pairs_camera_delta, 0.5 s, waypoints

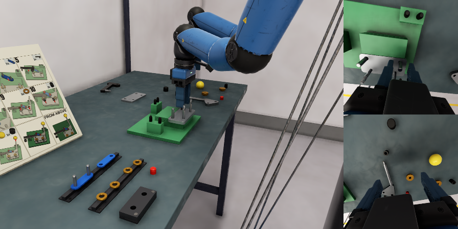R 96 -202 1202, -3 93 37, 42 -33 85, 94. L 39 -44 943, -3 93 37, 43 -33 84, 36. Base. Camera 379, 3 -93 -37

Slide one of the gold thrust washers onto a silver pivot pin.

L: position x=-1 y=-29 z=-16 rotation rx=+0.1 ry=-0.5 rz=-0.2 | base forward=+0 left=+0 turn_left=+0.0
